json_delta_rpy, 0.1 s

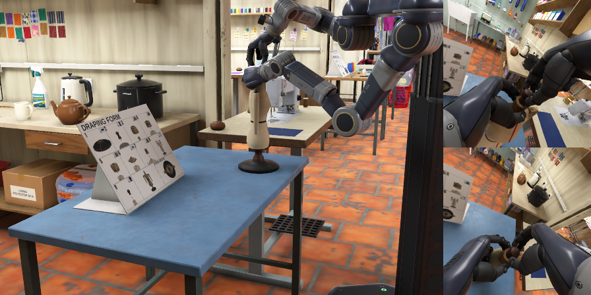R 398 -351 390, 1 1 -100, 65 -76 0, 21, tips 14 28 124, 23 65 125, 6 64 125, -11 43 56, -22 42 51. L 400 -347 345, -30 -86 -42, -94 33 0, 27, tips 15 -24 124, 24 -65 125, 7 -67 125, -10 -43 56, -22 -42 51. Base. Camera 710 1389 520, -10 -97 -24, -99 10 -1

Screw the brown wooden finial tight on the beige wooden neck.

{"right": {"rotation": {"roll": 0.0, "pitch": 0.0, "yaw": 3.0}, "grip": 0.24, "thumb": {"thumb_x": -0.7, "thumb_y": -2.9, "thumb_z": 0.2}, "index": {"index_x": 0.0, "index_y": 2.4, "index_z": 0.1}, "middle": {"middle_x": 0.0, "middle_y": 2.0, "middle_z": 0.1}}, "left": {"grip": 0.12}}
